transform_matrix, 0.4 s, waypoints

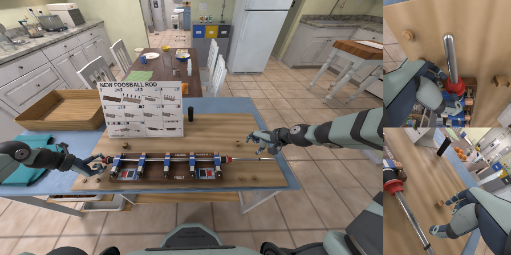R 451 -279 934, -5 12 -99, 94 33 -1, 35, tips 13 8 105, 12 75 105, 5 36 62, -8 34 55. L 420 376 883, 55 -78 -29, 47 0 88, 22, tips 13 -16 91, 14 -64 91, 5 -37 60, -8 -35 54. Base. Camera 135 0 1410, 68 -2 -74, -2 -100 0
right matrix: -0.327 0.944 -0.053 0.451 0.937 0.331 0.115 -0.279 0.126 -0.012 -0.992 0.934; gripper: 0.035; thumb: 0.013 0.008 0.105; index: 0.012 0.075 0.105; middle: 0.005 0.036 0.062; ring: -0.008 0.034 0.055
left matrix: 0.689 0.475 0.547 0.420 0.621 0.000 -0.783 0.376 -0.372 0.880 -0.295 0.883; gripper: 0.022; thumb: 0.013 -0.016 0.091; index: 0.014 -0.064 0.091; middle: 0.005 -0.037 0.060; ring: -0.008 -0.035 0.054
base: 0.000 0.000 0.000

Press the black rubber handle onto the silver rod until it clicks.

right matrix: -0.037 0.999 -0.015 0.546 0.945 0.040 0.325 -0.186 0.325 -0.002 -0.946 0.940; gripper: 0.029; thumb: 0.013 0.014 0.105; index: 0.013 0.067 0.105
left matrix: 0.750 0.433 0.500 0.396 0.581 -0.069 -0.811 0.388 -0.316 0.899 -0.303 0.903; gripper: 0.025; thumb: 0.013 -0.013 0.091; index: 0.014 -0.065 0.091; middle: 0.005 -0.036 0.062; ring: -0.008 -0.034 0.055
